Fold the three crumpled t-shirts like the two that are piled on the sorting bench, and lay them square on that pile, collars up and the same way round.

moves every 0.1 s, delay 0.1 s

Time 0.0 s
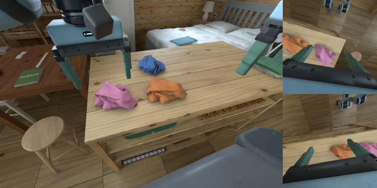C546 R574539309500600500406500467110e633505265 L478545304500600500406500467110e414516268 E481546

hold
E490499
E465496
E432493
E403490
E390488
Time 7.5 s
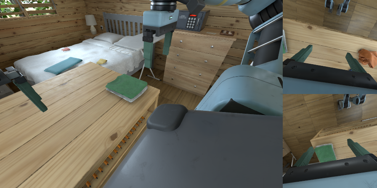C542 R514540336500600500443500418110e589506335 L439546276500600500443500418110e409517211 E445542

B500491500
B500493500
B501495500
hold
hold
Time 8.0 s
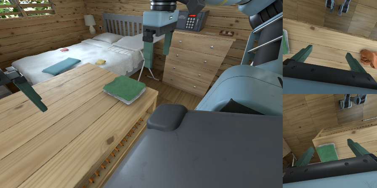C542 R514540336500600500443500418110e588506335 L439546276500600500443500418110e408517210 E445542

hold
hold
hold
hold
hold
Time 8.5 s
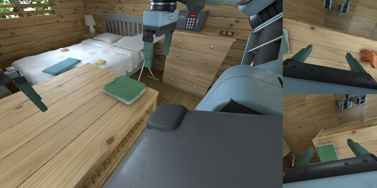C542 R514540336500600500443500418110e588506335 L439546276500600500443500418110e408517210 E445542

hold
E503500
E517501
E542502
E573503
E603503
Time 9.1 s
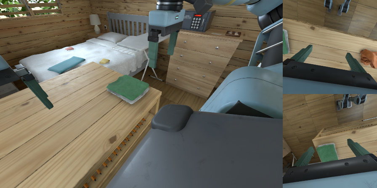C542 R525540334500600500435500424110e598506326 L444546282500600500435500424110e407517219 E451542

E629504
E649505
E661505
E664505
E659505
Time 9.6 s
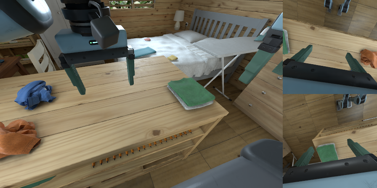C543 R588539292500600500401500487110e637505237 L493546307500600500401500487110e424516285 E492544

E647505
E627504
E599503
E566502
hold
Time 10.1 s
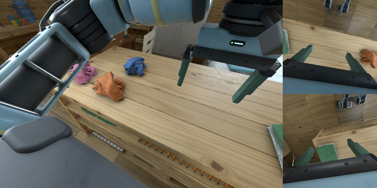C545 R607539220500600500416500555110e609505146 L545545294500600500416500555110e478516322 E533545

hold
hold
hold
hold
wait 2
L495500507500498500500e491495503
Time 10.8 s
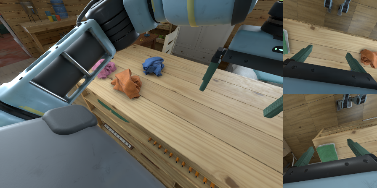C545 R606539211500600500421500561110e601505137 L550545290500600500421500561110e486516324 E538545

L489500515500496500497e481489507
L482501523500494500500e471486510
L477502529500492500496e466490513
L472505534500489500500
L470506537500488500500
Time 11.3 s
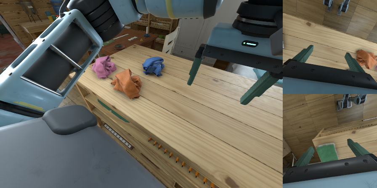C545 R606539212500600500421500561110e601505137 L542546301500600500415500553105e471512330 E538545

L469509538500488500500
L468510538500488500495e461509513
L468512538500487501500
L468513537500486501497
L468516536500486500500
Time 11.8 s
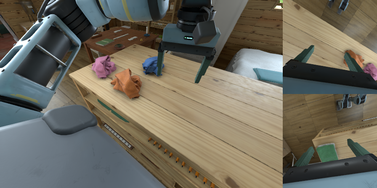C545 R606538211500600500421500561110e601505137 L525551321500600500405500531097e450518337 E538545

L468520536500486500496e462514506
L470523535500486500500
L472524534500485500497
L473528533500485501500
L474528532500485500496
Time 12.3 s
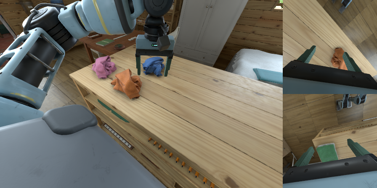C545 R606539212500600500421500561110e601505137 L508563340500600500400500504090e432527339 E538545

L475531532500484500500e474514498
L476534531500483500500
L478535528501485500500
L481538525501488500500
L485539521500491500500
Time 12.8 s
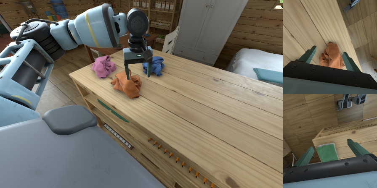C545 R606538211500600500421500561110e601505137 L495580356500600500403500476086e420535338 E538545

L490538516500493500500
L493530511501495500500
L495521507501496500500e497504499
L497511503
hold
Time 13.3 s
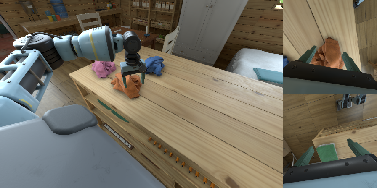C545 R606539212500600500421500561110e601505137 L491598363500600500406500465086e418541338 E538545

hold
hold
hold
hold
L500509499
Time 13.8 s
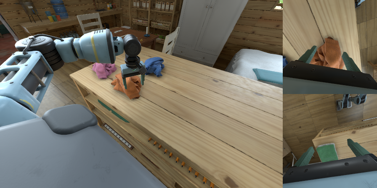C545 R606540212500600500421500561110e602505138 L491598363500600500406500465086e418541338 E538545

L500519499
L500527499
L500530500
L500528500
L500522500
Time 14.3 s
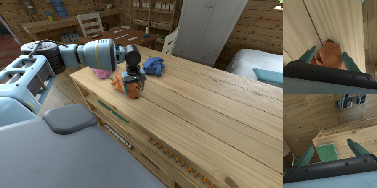C545 R606540212500600500421500561110e602505138 L491612363500600500406500465086e418546338 E538545

L500512500
L499505500
hold
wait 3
L500501500
L500502500
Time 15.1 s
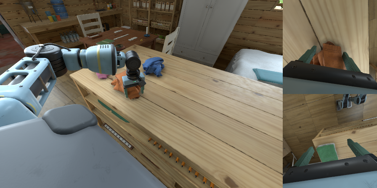C545 R606540212500600500421500561110e602505138 L491615363500600500406500465086e418548338 E538545

L500503500
L500503500
L500504500
L499504500
L499503500
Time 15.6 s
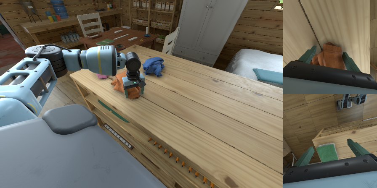C545 R606540212500600500421500561110e602505138 L491617363500600500406500465086e418548338 E538545

L500503499
L500503499
L500503499
L500503500
L501504500
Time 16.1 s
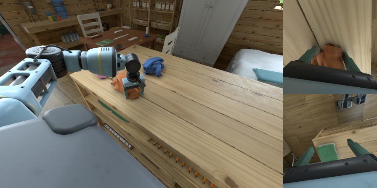C545 R606540212500600500421500561110e602505138 L490618363500600500406500465085e418549338 E538545

L500500500
hold
hold
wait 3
L500500500500500500486
hold
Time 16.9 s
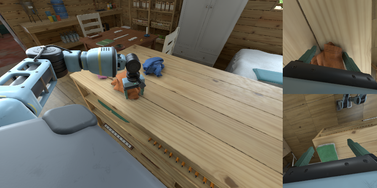C545 R606540212500600500421500561110e602505138 L490618363500600500406500465085e418549338 E538545

hold
hold
L501500500500500500485
hold
hold
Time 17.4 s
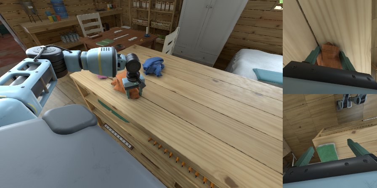C545 R606540212500600500421500561110e602505138 L491618363500600500406500465057e419549338 E538545

hold
L500500500500500500490
L500501500500500500490
L500501500500500500494
hold
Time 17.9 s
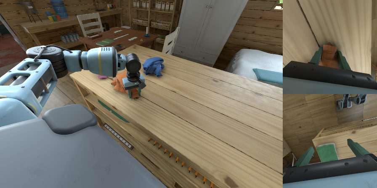C545 R606540212500600500421500561110e602505138 L491618363500600500406500465041e419549338 E538545

L500500500
hold
L500500500500500500490
L500500500500500500490
L500500500500500500497
hold
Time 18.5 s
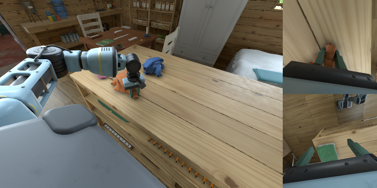C545 R606540212500600500421500561110e602505138 L491618363500600500406500465028e419549338 E538545

L500500500500500500490
L500500500500500500490
L500501500500500500494
hold
L500500500499500500494
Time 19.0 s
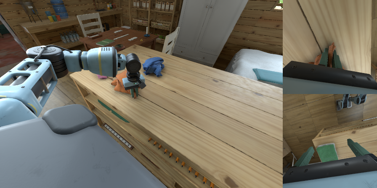C545 R606540212500600500421500561110e602505138 L491618363500600500406500465013e419549338 E538545

L500500500499500499494
hold
L500501500500500500500
hold
hold
hold
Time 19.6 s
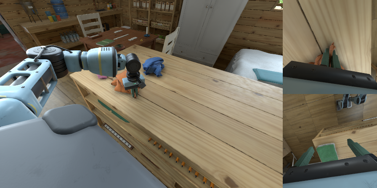C545 R606540212500600500421500561110e602505138 L491618363500600500406500465008e419549338 E538545

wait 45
L499492503
L498482505498499499500
L498472507496498498500
L498464509495498498500
L499457511495498498500
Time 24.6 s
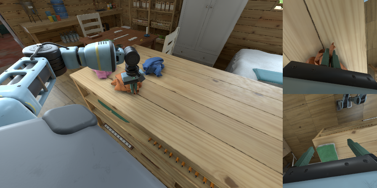C545 R606540212500600500421500561110e602505138 L490607366502600495407500463008e418546338 E538545

L500454510494497498500e504484501
L502452508494497498500
L503451507494497498500
L505451503493496497500
L507450499493494496500
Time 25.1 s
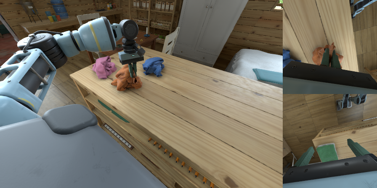C545 R607540212500600500421500561110e602505138 L491581370508598484409500458008e421538339 E538545

L510451498493493495500e510482501
L511450498493492495500
L511451497493491495500
L511453495493491495500
L514451494494492495500
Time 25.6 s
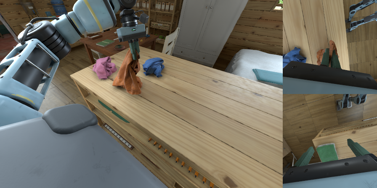C545 R607541212500600500421500561110e602506138 L497556368520594473417502444007e428531339 E538545

L517452494494492495500e517480498
L519453491494492495500
L519453489493492495500
L521453490493492494500
L523453490494491494500
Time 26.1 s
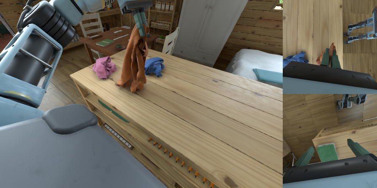C545 R607541212500600500421500561110e602506138 L507529363534588466426502432007e438520338 E538545

L525454488494491495500
L526455486493492495500e523476490
L525456485493491494500
L523457484493490493500
L525457484494490491500
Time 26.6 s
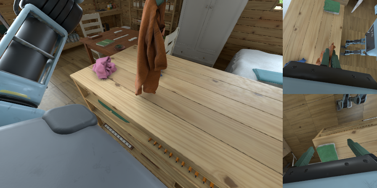C545 R607541212500600500421500561110e602506138 L520505356549579462439500421007e449509333 E538545

L527458485495489490500
L530459484495489489500
L532461482495489489500
L532464481496490489500e505489491
L532466480496490489500
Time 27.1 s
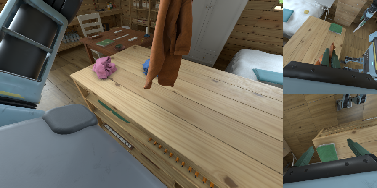C545 R607540212500600500421500561110e602506138 L536484346569564468456502410007e454501329 E538545

L533467480496490489500
L535468480496490490500
L536471481495490490500
L535472480496490490500
L533475480497491491500e508491491
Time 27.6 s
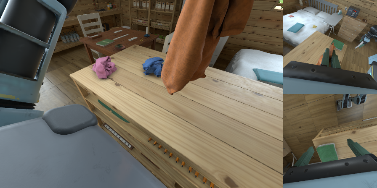C545 R607540212500600500421500561110e602505138 L554467336585548477474501404007e460496324 E538545

L530479481497492492500
L524484484497494493500
L517489489498496495500
L508494495499498497500
hold
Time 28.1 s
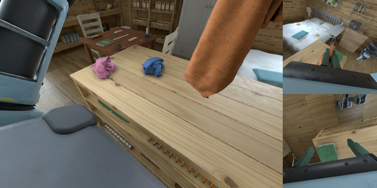C545 R607540212500600500421500561110e602506138 L566459328591538484483500401007e463493321 E538545

L500500500
hold
hold
E493493
E471470
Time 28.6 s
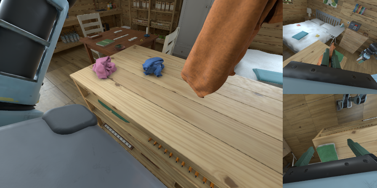C545 R607540212500600500421500561110e602506138 L565460329591537484483500401007e463494321 E538545

E438438
E408408
E394394
E401401
E429429
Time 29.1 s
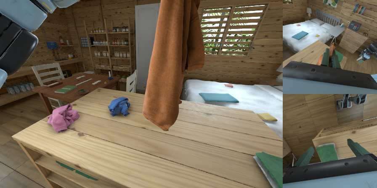C520 R604550256500600500402500522110e632515187 L518469344589538524526500404007e428503294 E513520

hold
hold
hold
hold
hold
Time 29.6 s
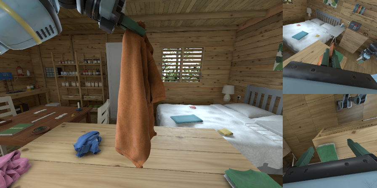C512 R600553270500600500400500508110e636518205 L502472346585538536539500408007e420506283 E505512

hold
hold
hold
hold
hold
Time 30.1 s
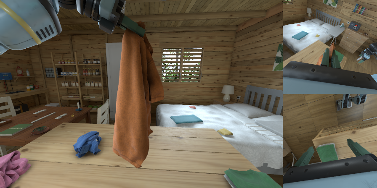C512 R600553270500600500400500508110e636518205 L502472346585538536539500408007e420506283 E505512

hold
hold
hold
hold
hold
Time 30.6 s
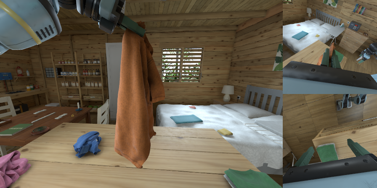C512 R600553270500600500400500508110e636518205 L502472346585538536539500408007e420506283 E505512

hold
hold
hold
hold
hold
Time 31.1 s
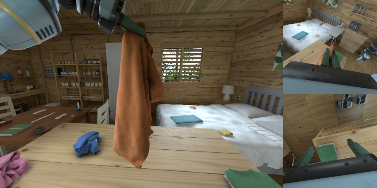C512 R600553270500600500400500508110e636518205 L502472346585538536539500408007e420506283 E505512

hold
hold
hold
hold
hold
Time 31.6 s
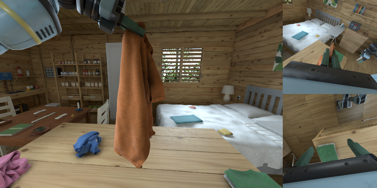C512 R600553270500600500400500508110e636518205 L502472346585538536539500408007e420506283 E505512

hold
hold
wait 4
R500496502499503501500
R499493505497506502494
R498489509495508503500
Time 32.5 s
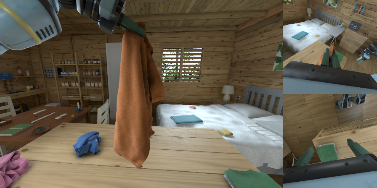C512 R600551271499600499401499511110e635516206 L502472346585538536539500408007e420506283 E505512

R497486512493511504490
R496484513492513505500
R496483514492515505495
R495482515492515506500
R494481516491515506495
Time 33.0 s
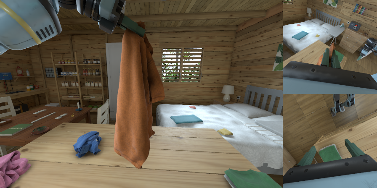C512 R598543277489598487406494534094e627505215 L502472346585538536539500408007e420506283 E505512

R494482516491515505500
R494483515491515505495
R493484515492515506500
R492485515492516506495
R491485515491515506500
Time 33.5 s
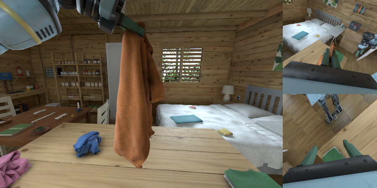C512 R594534286473593476420493560080e619498225 L502472346585538536539500408007e420506283 E505512

R491484515491515506495
R490483515491515505500
R489483514491515505496e493503519
R489484514492515506500e499508518
R489486515493515507500e501509516
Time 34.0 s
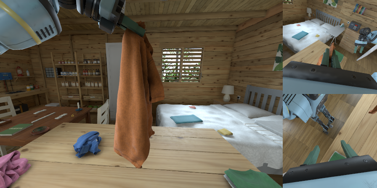C512 R589525294457585471441498581070e615498236 L502471346585538536540500408007e420506283 E505512

R488486516495515509500e503509512
R487486516497515511497
R487484516499514512507e505507504
R486484516500514512500
R486485516500514512500e507507500
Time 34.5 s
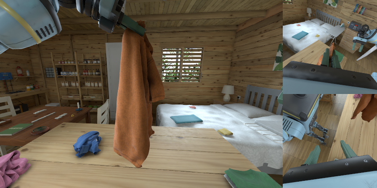C512 R582516302435573480465495594067e616501240 L502471345585537536539500408007e420505283 E505512

R485486516499514512500
R484486516499515513500e508507497
R482486517500515512497 L500499500
R482486517500514512507
R481487518500514512500
